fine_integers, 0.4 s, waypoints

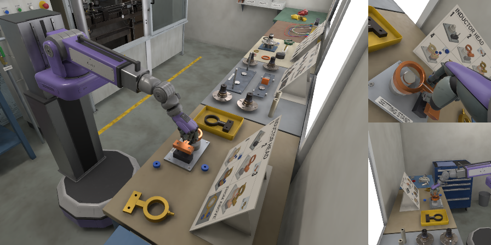R 700 -1 948, 1 -8 -100, 100 7 0, 15, tips 16 32 121, 23 63 123, 7 62 123, -8 28 65, -17 31 56. Camera 1012 -617 1594, -37 69 -62, 86 50 4
69994,-97,94833,20981,22546,-779,1522,1563,3215,12132,2273,6263,12277,719,6210,12293,-807,2835,6472,-1689,3124,5638

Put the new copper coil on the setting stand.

69953,-125,93998,20978,22545,-776,22,2061,7615,9332,1962,3691,11191,419,3511,10693,-821,2842,6319,-1650,3124,5709
